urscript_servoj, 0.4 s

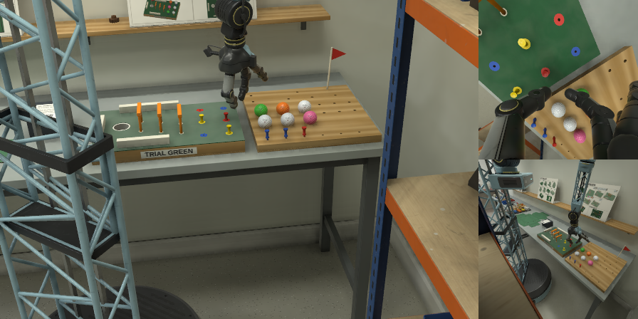R joints 23 72 7 115 5 -12 -29, 545 -113 87, 11 6 -99, 99 6 11, 24, tips 0 -25 176, 30 125 157, 0 22 178, -30 124 157. Torso joints 893. Base. Camera -860 -1033 832, 73 48 -50, 53 -85 -3
servoj([0.3931, 1.2590, 0.1154, 2.0128, 0.0789, -0.2079, -0.5025])
rq_move(215)
set_thumb([0.000, -0.025, 0.176])
set_index([0.030, 0.125, 0.157])
set_middle([0.000, 0.022, 0.178])
set_ring([-0.030, 0.124, 0.157])
set_torso([0.893])
set_base([0.000, 0.000, 0.0000])

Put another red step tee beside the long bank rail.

servoj([0.4697, 1.2413, 0.0895, 1.9702, 0.1181, -0.1494, -0.4482])
set_thumb([0.000, -0.025, 0.175])
set_ring([-0.030, 0.124, 0.158])
